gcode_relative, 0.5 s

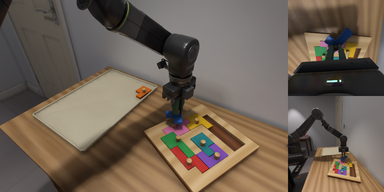R 631 -278 90, 4 -3 -100, 93 -37 5, 14. Base. Camera 151 -397 513, 71 37 -60, 45 -89 -2

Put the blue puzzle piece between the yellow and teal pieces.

G91 G1 X36.8 Y-121.5 Z1.1 A-1.4 B0.7 C29.2 S0.0
